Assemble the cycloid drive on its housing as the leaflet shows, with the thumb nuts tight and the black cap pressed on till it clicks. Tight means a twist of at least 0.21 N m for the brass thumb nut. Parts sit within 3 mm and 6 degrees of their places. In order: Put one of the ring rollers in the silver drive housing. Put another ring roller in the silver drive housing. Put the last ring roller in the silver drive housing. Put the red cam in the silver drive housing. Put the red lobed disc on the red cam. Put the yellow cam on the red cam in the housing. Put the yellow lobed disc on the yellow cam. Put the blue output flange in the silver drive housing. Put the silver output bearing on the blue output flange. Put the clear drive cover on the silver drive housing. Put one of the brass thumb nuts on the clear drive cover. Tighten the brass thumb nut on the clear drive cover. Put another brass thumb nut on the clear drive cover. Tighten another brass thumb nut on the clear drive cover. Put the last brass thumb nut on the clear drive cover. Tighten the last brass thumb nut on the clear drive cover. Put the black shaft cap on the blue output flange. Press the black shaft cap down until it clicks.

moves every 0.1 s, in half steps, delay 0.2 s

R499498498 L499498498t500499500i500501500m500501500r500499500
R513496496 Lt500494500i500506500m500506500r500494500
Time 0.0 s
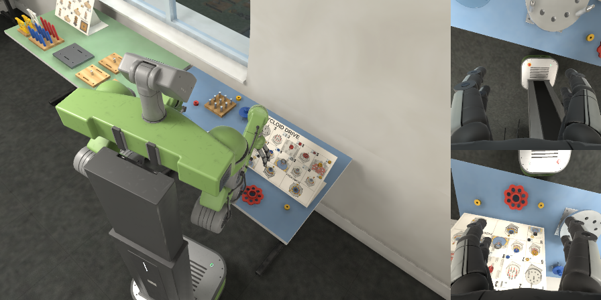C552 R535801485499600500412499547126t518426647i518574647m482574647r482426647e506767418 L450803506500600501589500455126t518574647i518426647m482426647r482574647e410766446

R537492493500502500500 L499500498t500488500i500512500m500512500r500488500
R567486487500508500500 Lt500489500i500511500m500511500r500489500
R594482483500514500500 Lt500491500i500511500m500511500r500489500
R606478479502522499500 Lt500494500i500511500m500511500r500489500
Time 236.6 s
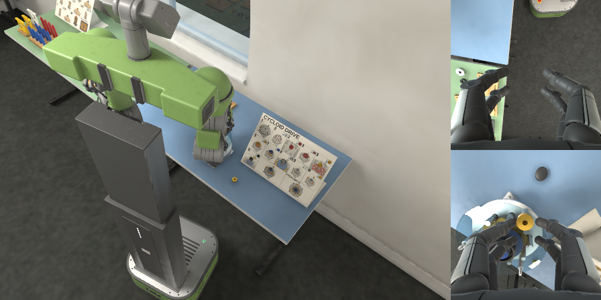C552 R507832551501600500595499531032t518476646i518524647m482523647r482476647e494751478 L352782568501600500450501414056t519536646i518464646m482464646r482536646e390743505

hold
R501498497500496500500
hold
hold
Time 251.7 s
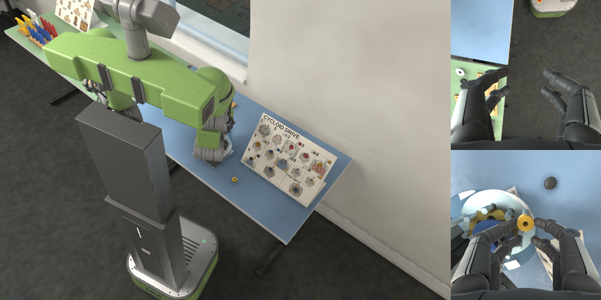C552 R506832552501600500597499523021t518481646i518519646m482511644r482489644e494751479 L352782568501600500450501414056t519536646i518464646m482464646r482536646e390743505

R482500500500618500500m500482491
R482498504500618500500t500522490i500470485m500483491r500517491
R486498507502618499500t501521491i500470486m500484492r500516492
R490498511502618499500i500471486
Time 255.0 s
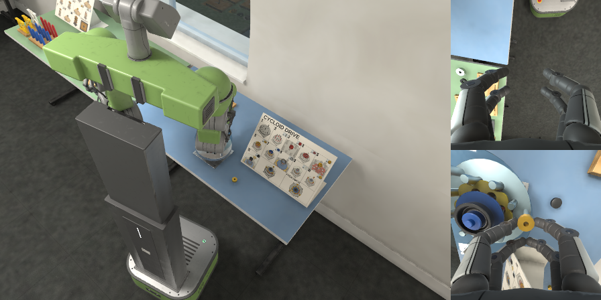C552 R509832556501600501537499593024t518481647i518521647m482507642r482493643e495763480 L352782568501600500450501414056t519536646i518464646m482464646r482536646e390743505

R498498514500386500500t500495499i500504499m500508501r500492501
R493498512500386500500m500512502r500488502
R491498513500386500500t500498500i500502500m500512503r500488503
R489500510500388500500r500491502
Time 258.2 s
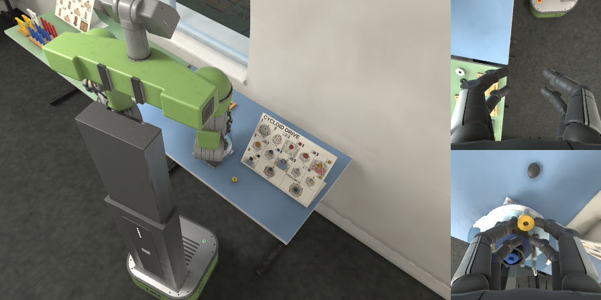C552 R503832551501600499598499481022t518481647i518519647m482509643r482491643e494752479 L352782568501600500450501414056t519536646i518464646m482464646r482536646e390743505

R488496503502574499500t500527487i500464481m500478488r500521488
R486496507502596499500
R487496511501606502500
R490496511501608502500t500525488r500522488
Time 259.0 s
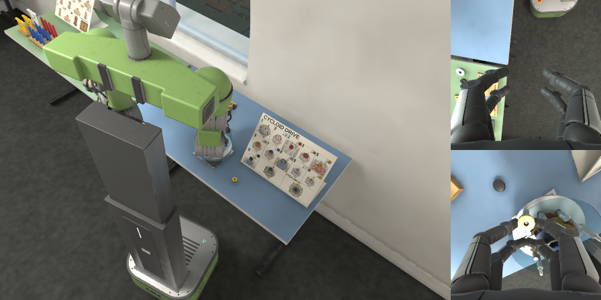C552 R497832556500600499508499400020t518483646i518519646m482505642r482495642e493755482 L352782569501600500450501414056t519536646i518464646m482464646r482536646e390743505

R505498515500608500500
R508498512502608499500
R511498510502608499500
R514498506500608500500
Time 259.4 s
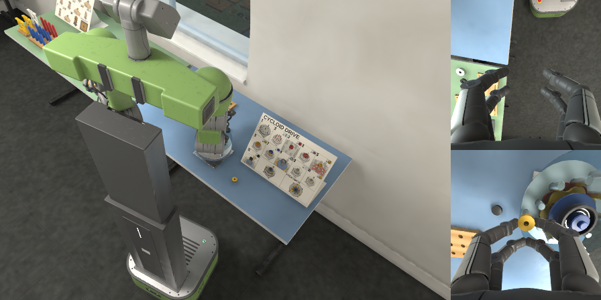C552 R498832561499600499427499431020t518483646i518519646m482505642r482495642e493756485 L352782568501600500450501414056t519536646i518464646m482464646r482536646e390743505

R514498502500608500500
R515498499500606500500
R515500495500600500500
R514500493500592500500
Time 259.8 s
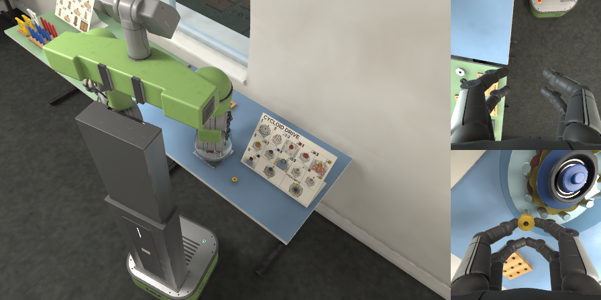C552 R502832563499600500400499493020t518483646i518518646m482505642r482495642e494757486 L352782569501600500450501414056t519536646i518464646m482464646r482536646e390743505

R512500492500586500500
R511498490500580500500
R508498489500576500500
R508498489500572500500i499464481m500478487
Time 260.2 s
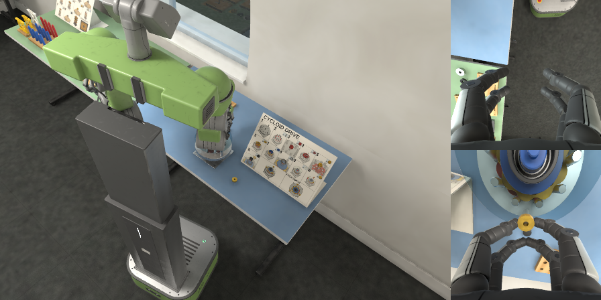C552 R506832563499600501416499554020t518483646i518518646m482505642r482495642e495758485 L352782568501600500450501414056t519536646i518464646m482464646r482536646e390743505

R506498490500566500500i499464481
R506498488500562500500i499464481
R504498489500558500500i499464481
R504498489500554500500t501525488i498464481
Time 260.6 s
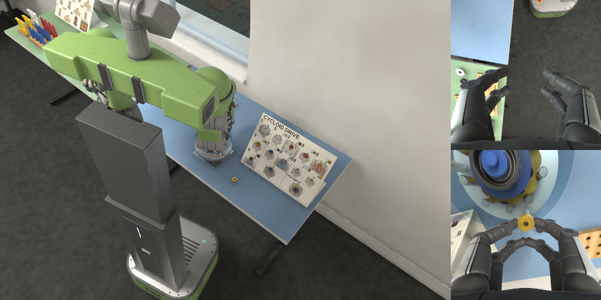C552 R508833561500600501456499590020t517483646i518518646m482505642r482495642e495760484 L352782568501600500450501414056t519536646i518464646m482464646r482536646e390743505

R502498490500550500500i498464481
R503498492500544500500i498464481
R502498495500526500500i498464481
Ri498464481
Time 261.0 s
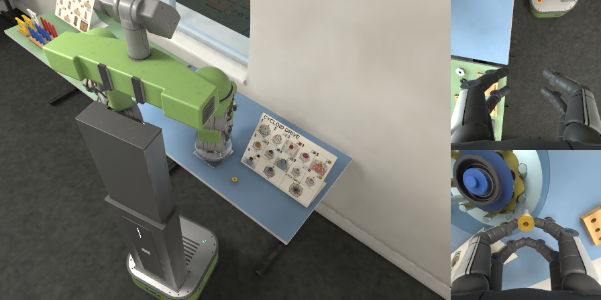C552 R509833559500600501488499599019t517483646i518518646m482505642r482495642e496761482 L352782568501600500450501414056t519536646i518464646m482464646r482536646e390743505

R501498497i498464481
Ri498464481
R501498497500506500500i498464481
R502498495500522500500i498464481
R500500491500538500500i498464481
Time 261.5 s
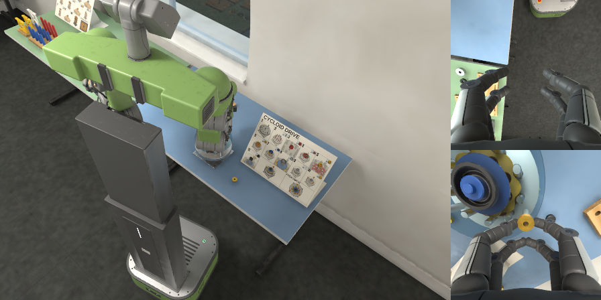C552 R509833559500600501491499600019t517483646i518518646m482505642r482495642e496761482 L352782569501600500450501414056t519536646i518464646m482464646r482536646e390743505

R499500489500548500500i497464481
R499500489500548500500i497464481
R501500493500530500500i497464481
R500500496500512500500i497464481
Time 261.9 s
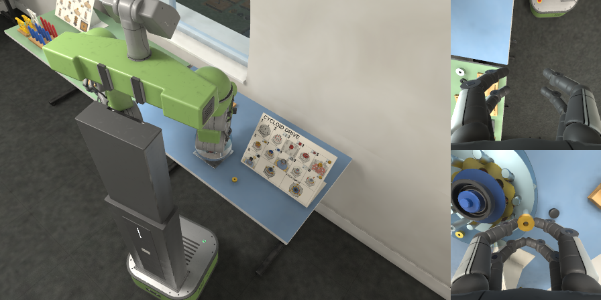C552 R509833557501600500521499598019t517483646i518518646m482505642r482495642e495762481 L352782568501600500450501414056t519536646i518464646m482464646r482536646e390743505

Ri497464481
Ri497464481
R501498497501504502500t502525488i497464481
R499498494500522500500i497464481
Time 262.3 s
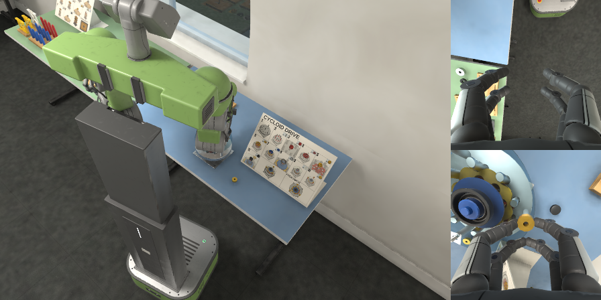C552 R509833557500600500525499597019t517483646i518518646m482505642r482495642e495762481 L352782568501600500450501414056t519536646i518464646m482464646r482536646e390743505

R498498492502540499500i496464481
R497498490502548499500i496464481
R497498490500548500500i496464481
R497498493500532500500i496463480
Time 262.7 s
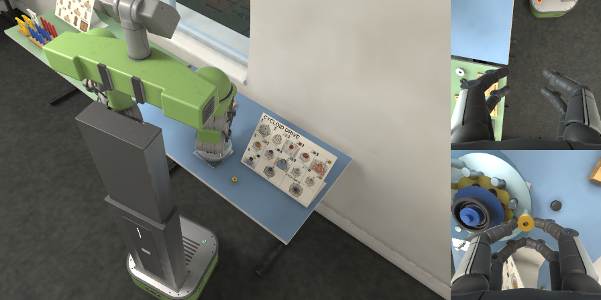C552 R509832555501600501550499587020t517483646i518519646m482505642r482495642e495763479 L352782568501600500450501414056t519536646i518464646m482464646r482536646e390743505

R500498496i496463480
Ri496463480
Ri496463480
Ri495463480
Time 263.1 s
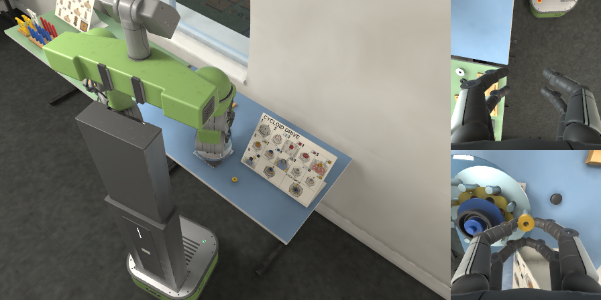C552 R509832555501600501557499582020t517483646i518519646m482505642r482495642e495764478 L352782569501600500450501414056t519536646i518464646m482464646r482536646e390743505

Ri495463480
Ri495463480
Ri495463480
R500498496i495463480
Ri495463480
Ri495463480
Ri495463480
Rt501513495i497480492m500488494r500512494
Rt500499500i500499500m500499500r500501500
Ri500501500m500501500r500499500
R501498497t500498500i500501500m500501500r500499500
R501492497t500498500i500501500m500501500r500499500
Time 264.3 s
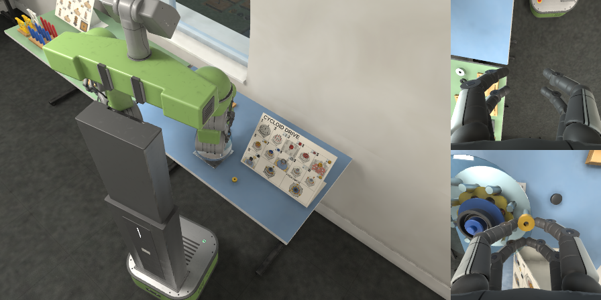C552 R509832555501600501557499582025t517481646i518521647m482506643r482493643e495764478 L352782569501600500450501414056t519536646i518464646m482464646r482536646e390743505

R502482499t500498500i500501500m500502500r500498500
R499466498t501494500i500505499m500512502r500488502
R499448498t501496500m500514503r500486503
R499444498i500502500m500513503r500488503
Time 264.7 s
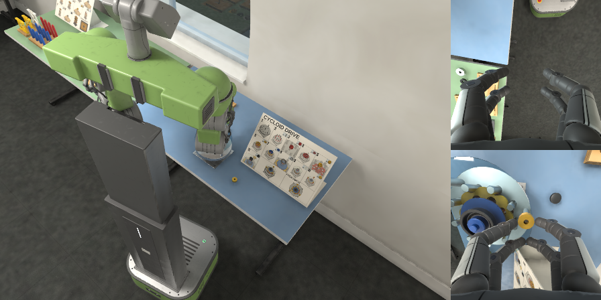C552 R509829555501600501558499581030t517478647i518524647m482510643r482489643e495763478 L352782569501600500450501414056t519536646i518464646m482464646r482536646e390743505

R501454497t501500500m500508502r500492502e503482505
R501470497i500499500m500505501
R501488497498500501500i500499500
R502496499
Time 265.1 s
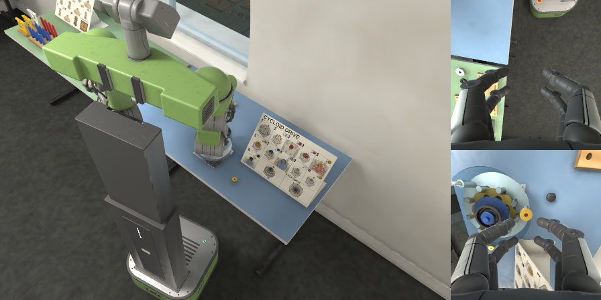C552 R509819555501600501558499581035t518475647i518526647m482524646r482476646e495761478 L352782568501600500450501414056t519536646i518464646m482464646r482536646e390743505

Rr500499500
hold
B502500500
B508501500
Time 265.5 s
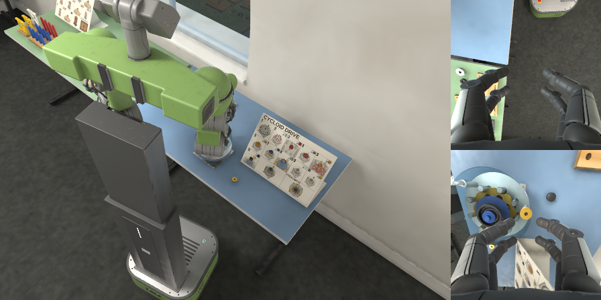C552 R509819555501600500558499581034t519475647i518525647m482524647r482475646e495760478 L352782569501600500450501414056t519536646i518464646m482464646r482536646e390743505

B517503501
B526504501
B535505501
B542505501
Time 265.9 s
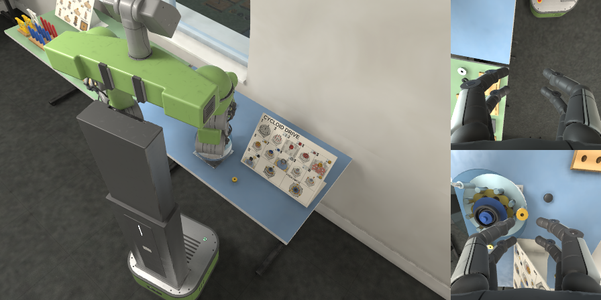C552 R511818562501600501558499582034t519475647i518525647m482524647r482475646e497760485 L354781575501600501450502414056t519536646i518464646m482464646r482536646e392743511

B548506501
B552507501
B554508501
B555508502
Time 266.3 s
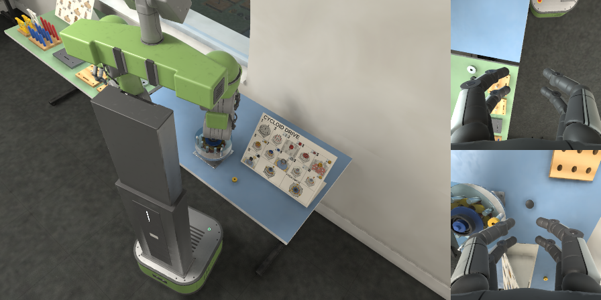C552 R517819580501600501558499582034t519475647i518525647m482524647r482475646e504760504 L361782593501600500450501413056t519536646i518464646m482464646r482536646e399743530

B555508502
B553507502
B549507501
B544506501
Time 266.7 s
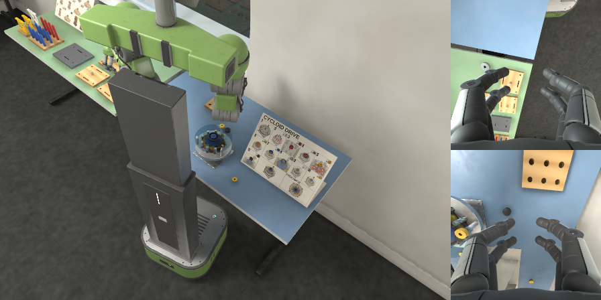C552 R525819605501600500557499582034t519475647i518525647m482524647r482475646e511760526 L368782617501600500451501413056t519536646i518464646m482464646r482536646e406743551

B537505501
B529504501
B521503500
B512502500
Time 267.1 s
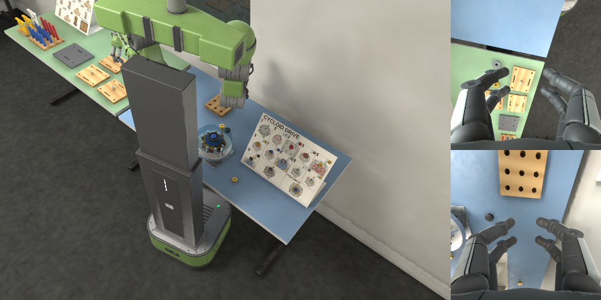C552 R530819619501600500557499582034t519475647i518525647m482525647r482475646e516760541 L373782630501600500451501413056t519536646i518464646m482464646r482536646e412743566

hold
hold
hold
hold
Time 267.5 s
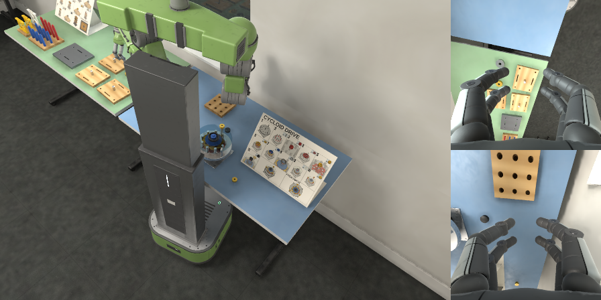C552 R530819621501600500557499582034t519475647i518525647m482525647r482475646e517760544 L373782633501600500451501413056t519536646i518464646m482464646r482536646e413743569

hold
hold
hold
hold
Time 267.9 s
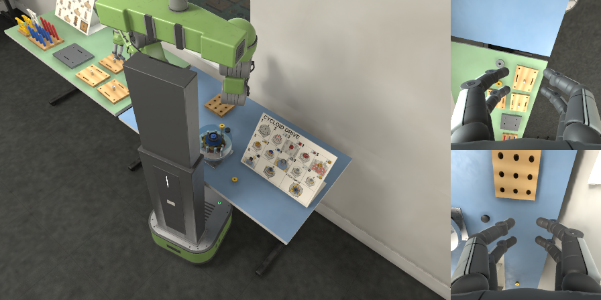C552 R530819621501600500557499582034t519475647i518525647m482525647r482475646e517760545 L373782633501600500451501413056t519536646i518464646m482464646r482536646e413743570

hold
R519498478500496500500t500499500i500501500m500502500r500499500
R541504461500490500500
R563514442500474500500m500501500
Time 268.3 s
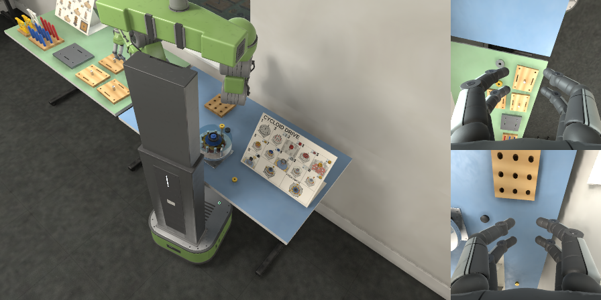C552 R531819620501600500556499583034t519475647i518525647m482525647r482475646e518761543 L373782633501600500451501413056t519536646i518464646m482464646r482536646e413743569

R578518431500456500500
R584516424500438500500
R582514424500426500500 L501498497
R581518423499420498500
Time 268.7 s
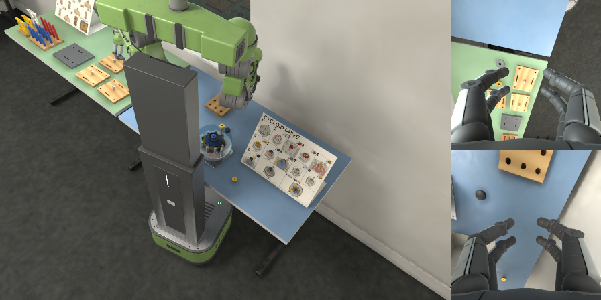C552 R546822607500600501529499596036t519474647i518526647m482526647r482474646e521764533 L374782633501600500451501413056t519536646i518464646m482464646r482536646e413743570

R581522423499420498500
R580522425499420498500
R581520427499420498500
R581518427499420498500
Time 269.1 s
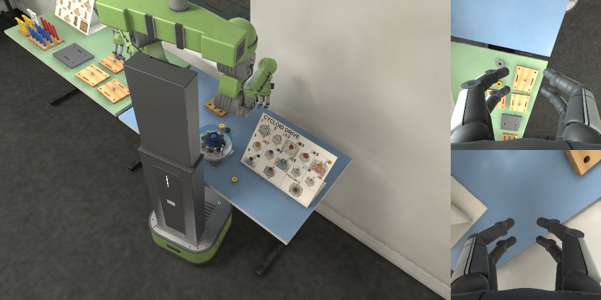C552 R565827590499600502464498593036t519474647i518526647m482526647r482474646e522765524 L373782633501600500451501413056t519536646i518464646m482464646r482536646e412743570

R581520427499420498500
R581520427499420498500
R580518425499420498500
R581516423499418498500
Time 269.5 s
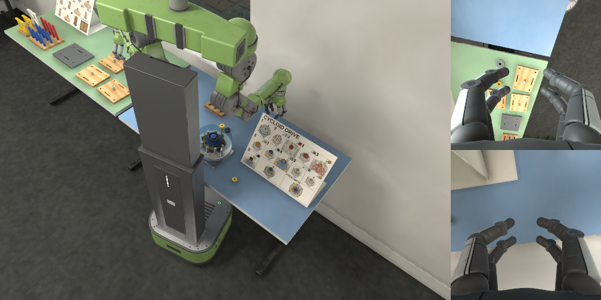C552 R579831577499600501423498564036t519474647i518526647m482526647r482474646e525764520 L374782633501600500451501413056t519536646i518464646m482464646r482536646e412743570

R581518423499418498500
R582518424499420498500
R584518425498420496500e544484499
R586518425498420496500
